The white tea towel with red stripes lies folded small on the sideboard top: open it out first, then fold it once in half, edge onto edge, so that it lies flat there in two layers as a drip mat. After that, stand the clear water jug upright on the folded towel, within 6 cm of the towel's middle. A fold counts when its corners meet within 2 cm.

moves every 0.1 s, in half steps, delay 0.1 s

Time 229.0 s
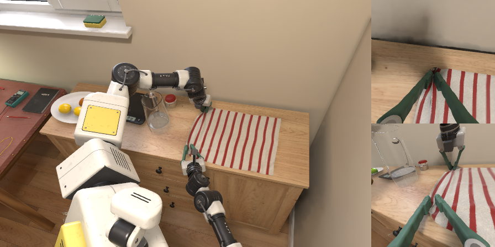C551 R472760424484533593598500517008e517734281 L493762484512592536595500468004e420660436

hold
hold
hold
hold
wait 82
R502480502502500500500 L500482500500500496500
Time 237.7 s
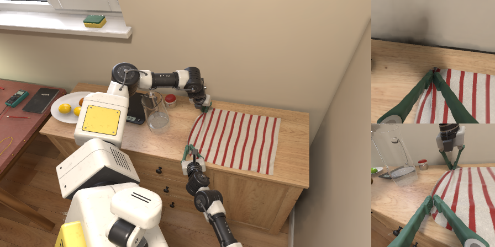C551 R472760423484534593598500517002e517734281 L493762484513593536595500468001e420660436

R502458502504500502500 L502460498497500492500
R502442502506500501500 L504444498497500488500
R504436500508500501500 L506438497497500486500e456492502
R504440498508500501500 L506444499497500486500
R502454498506500499500 L504456500495500490500
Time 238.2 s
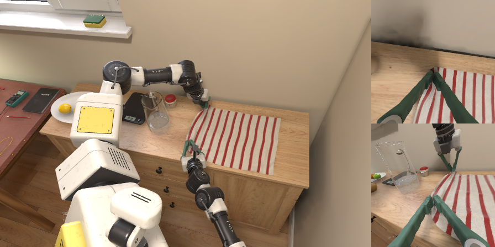C551 R473748424483530594598500517002e520731281 L494751483520592534594491468001e412657436

R502474498 L502476498497500494500
hold
hold
hold
hold
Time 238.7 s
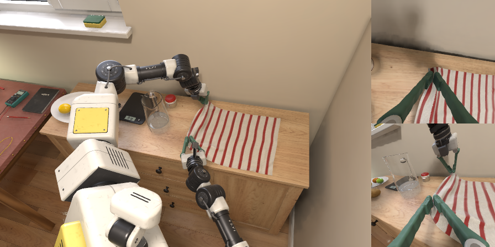C551 R473742423484527595598500517002e522730281 L494745483525591533594486468001e408656436

hold
hold
hold
hold
hold
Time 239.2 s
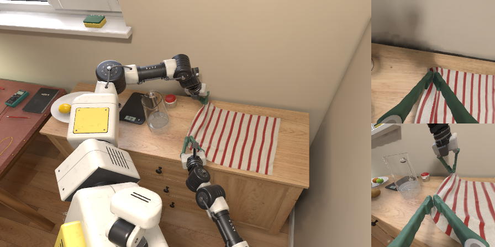C551 R473742423483527595598500517002e522730281 L494745483525591533594486468001e408656436

hold
hold
hold
hold
hold
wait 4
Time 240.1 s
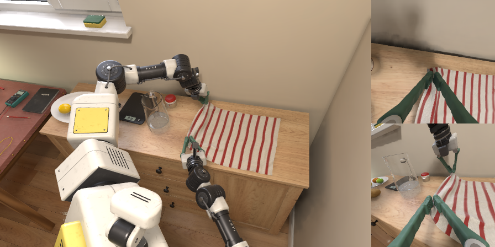C551 R473742423483527595598500517002e522730281 L494745483525591533594486468001e408656436

hold
hold
hold
hold
hold
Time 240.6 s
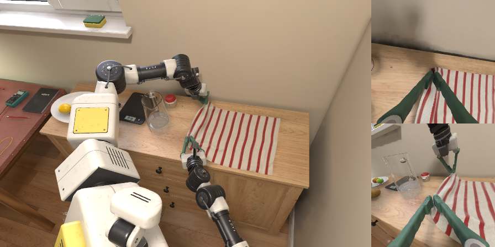C551 R473742423483527595598500517002e522730281 L494745483525591533594486468001e408656436

hold
hold
hold
hold
hold
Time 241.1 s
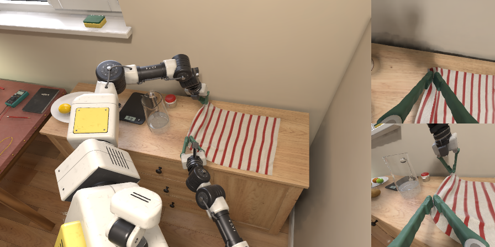C551 R473742423483527595598500517002e522730281 L494745483525591533594486468001e408656436

hold
hold
hold
hold
hold
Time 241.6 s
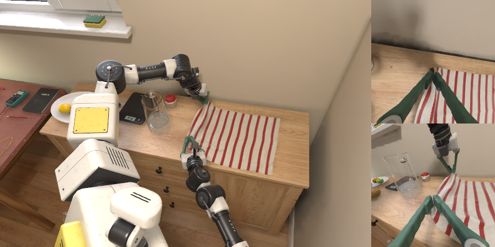C551 R473742423483527595598500517002e522730281 L494745483525591533594486468001e408656436

hold
hold
hold
hold
hold
